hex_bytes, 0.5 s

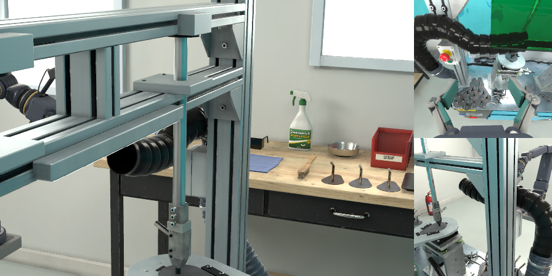R -265 347 1443, 85 41 -32, -31 -9 -95, 96. Camera 1660, 1 23 97, 100 -2 0

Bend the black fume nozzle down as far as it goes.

76C8ED9987DF8CB468000
